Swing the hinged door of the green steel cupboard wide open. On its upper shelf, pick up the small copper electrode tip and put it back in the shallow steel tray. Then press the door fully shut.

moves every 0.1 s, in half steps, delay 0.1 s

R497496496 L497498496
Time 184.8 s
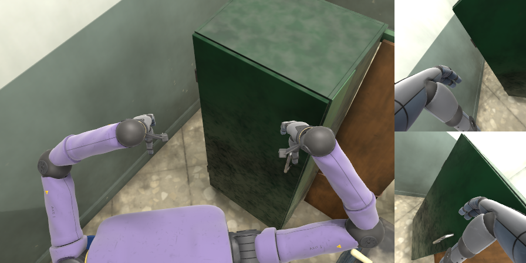C557 R552726379500600501490499600083t517489604i526592607m507592607e591735318 L446728392500600499510499401083t517511604i526408607m507408607e381717364

E494510
E479535
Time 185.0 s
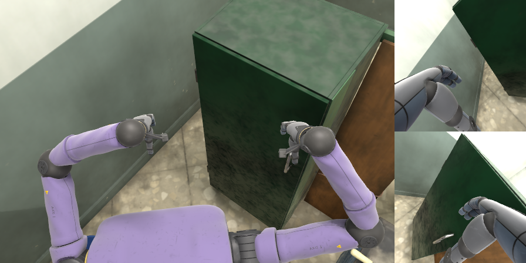C557 R552726379500600501490499600083t517489604i526592607m507592607e591735318 L446728392500600499510499401083t517511604i526408607m507408607e381717364

R498498498 E459567
E442595
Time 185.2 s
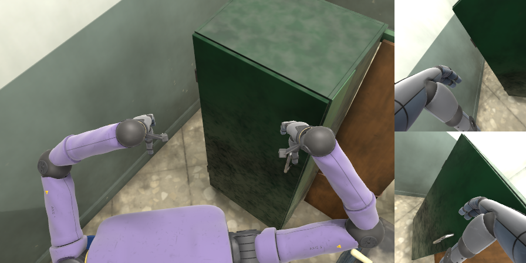C557 R552726379500600501490499600083t517489604i526592607m507592607e591735318 L446728392500600499510499401083t517511604i526408607m507408607e381717364

E435606
E441596
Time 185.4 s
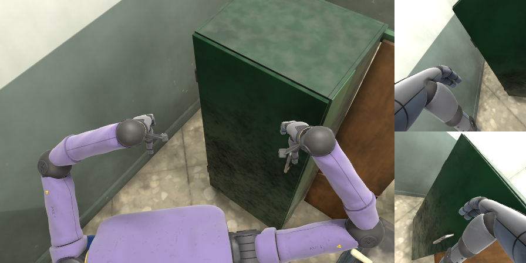C557 R552726379500600501490499600083t517489604i526592607m507592607e591735318 L446728392500600499510499401083t517511604i526408607m507408607e381717364

E459567
hold
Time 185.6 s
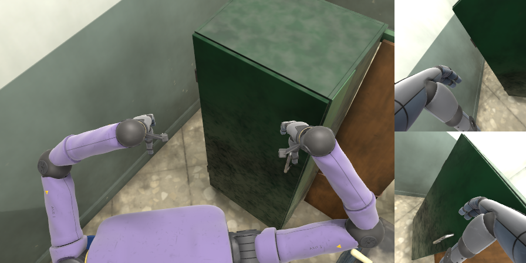C557 R552726379500600501490499600083t517489604i526592607m507592607e591735318 L446728392500600499510499401083t517511604i526408607m507408607e381717364

hold
hold
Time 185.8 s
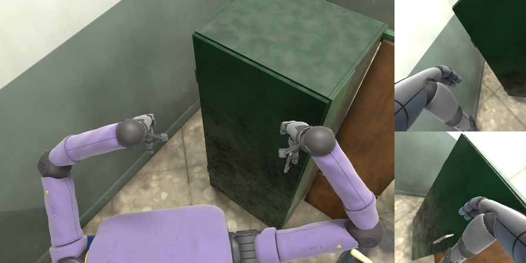C557 R552726379500600501490499600083t517489604i526592607m507592607e591735318 L446728392500600499510499401083t517511604i526408607m507408607e381717364

hold
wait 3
R500490496 L498490497
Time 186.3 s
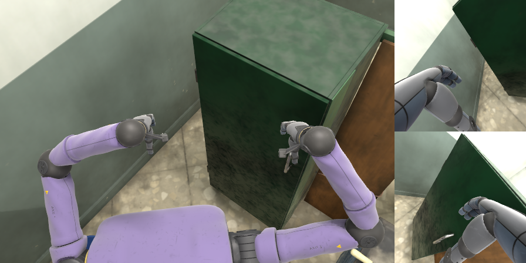C557 R552726379500600501490499600083t517489604i526592607m507592607e591735318 L446728392500600499510499401083t517511604i526408607m507408607e381717364

R499478494e498474485 L499478494e503486496
R498462492502500499500e497452474 L500462491502500499500e504472491
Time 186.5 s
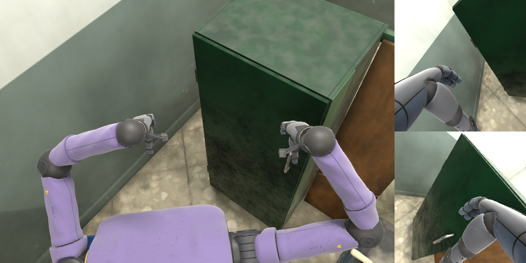C557 R552725379500600501490499600083t517489604i526592607m507592607e591733317 L446727392500600499510499401083t517511604i526408607m507408607e382716364

R497448490e495436471 L499448489e504462486
R499444494e492430473 L497444495e509462488
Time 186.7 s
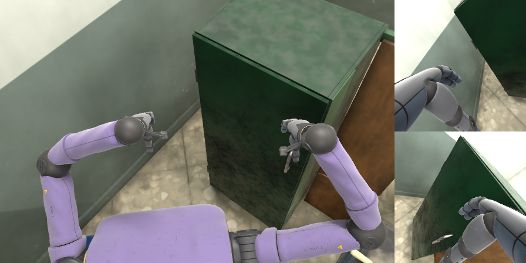C557 R552721379500600501490499600083t517489604i526592607m507592607e591730315 L446723392500600500510500401083t517511604i526408607m507408607e382713363

R497446499e491432475 L497446499e509462488
R497454499e494440481 L498456501e508468489
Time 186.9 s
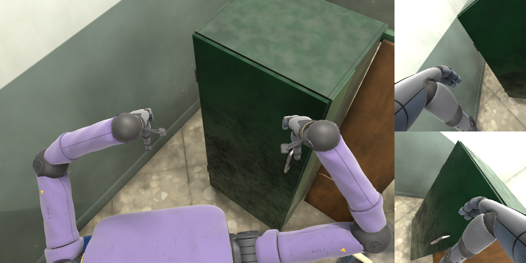C557 R552714378500600501490499600083t517489604i526592607m507592607e590719310 L446715391500600500510500401083t517511604i526408607m507408607e383707360

R497458499e496446484 L497460499e504470491
R498456497e496446484 L497458499e507468492
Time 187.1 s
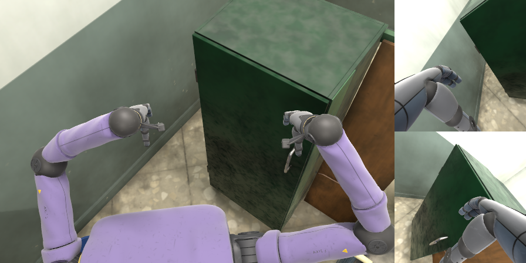C557 R552710378500600501490499600083t517489604i526592607m507592607e589713308 L446711391500600500510500401083t517511604i526408607m507408607e384703359

R498456497e496446484 L497456499e507468492
R497458499e495446487 L497458499e507470492
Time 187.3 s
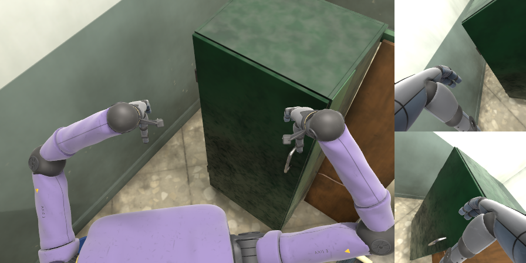C557 R552705378500600501490499600083t517489604i526592607m507592607e589707307 L446707391500600500510500401083t517511604i526408607m507408607e384700358

R498462501e494446490 L497462499e505470493
R497466502e497450490 L498468501e504474495
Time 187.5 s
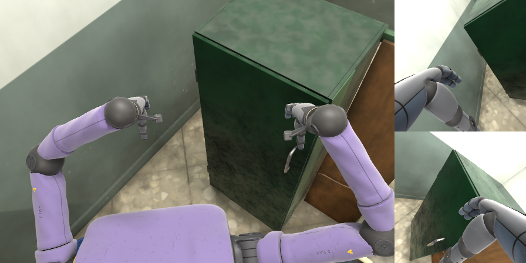C557 R552701379500600501490499600083t517489604i526592607m507592607e588701305 L446702392500600500511500401083t517511604i526408607m507408607e385696357

R497478502e501462493 L498480501500500500500e501480497
R498492501500500500500 L498492501e498496501
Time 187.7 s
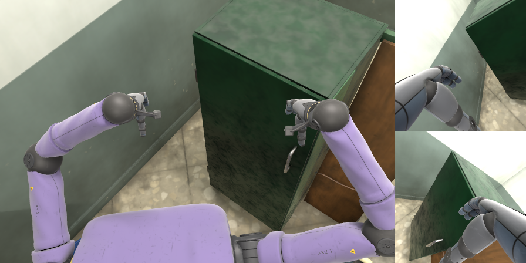C557 R552698379500600501490499600083t517489604i526592607m507592607e588697304 L446699392500600500510500401083t517511604i526408607m507408607e385694357

Le501502502
L497498499
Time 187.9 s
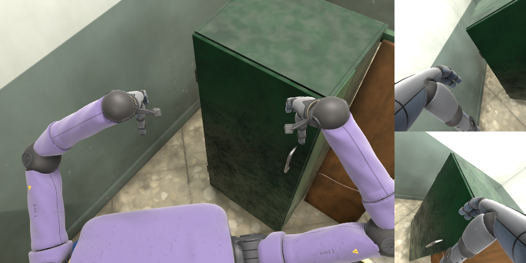C557 R552698379500600501490499600083t517489604i526592607m507592607e588696304 L446699392500600500510500401083t517511604i526408607m507408607e385694357

hold
hold
